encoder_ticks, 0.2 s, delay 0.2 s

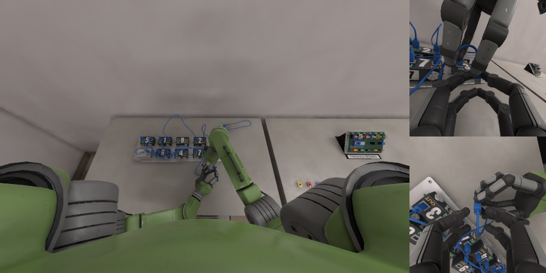R joints -26 -36 65 73 56 -131 -71, 344 -31 108, -10 11 -99, -83 54 14, 27, tips 18 -21 146, 18 22 146, -18 21 147, -18 -22 146. L joints -77 -31 3 88 -94 -55 -112, 316 -52 73, 84 -54 -12, -47 -82 33, 8, tips 18 12 145, 18 -12 145, -18 -5 145, -18 4 145. Torso joints 810. Base. Head 0 60. Camera 97 0 840, 50 0 -87, 0 -100 0
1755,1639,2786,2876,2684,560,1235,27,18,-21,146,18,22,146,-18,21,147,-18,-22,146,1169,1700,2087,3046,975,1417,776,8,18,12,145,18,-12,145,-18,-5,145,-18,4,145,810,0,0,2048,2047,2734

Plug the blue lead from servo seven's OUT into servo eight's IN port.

1758,1629,2778,2887,2677,568,1224,25,18,-19,146,18,20,146,-18,19,147,-18,-19,146,1168,1700,2087,3046,975,1417,776,0,18,-17,128,18,28,118,-18,33,116,-18,-33,116,810,0,0,2048,2046,2734
